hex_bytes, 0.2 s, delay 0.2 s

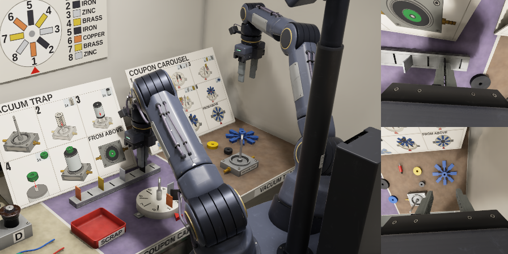R 229 689 1780, 0 100 0, 71 0 70, 50. L -109 882 1491, 0 100 0, 72 0 69, 2. Base. Camera 930, 2 45 89, 100 -5 0

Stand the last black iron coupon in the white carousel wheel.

8008008008008008008C773F792654800800800FFF800800800
